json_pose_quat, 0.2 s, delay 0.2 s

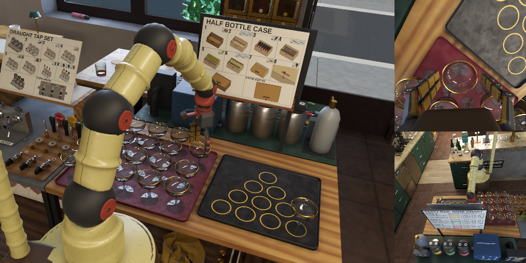R 627 -176 119, 0 0 -100, -82 -57 0, 108. Camera -522 -349 944, 83 14 -54, 21 -98 7
{"arm": {"position": [0.627, -0.176, 0.119], "rotation": [0.001, -0.885, 0.466, 0.001], "gripper": 0.108}}

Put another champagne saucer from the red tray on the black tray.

{"arm": {"gripper": 0.084}}
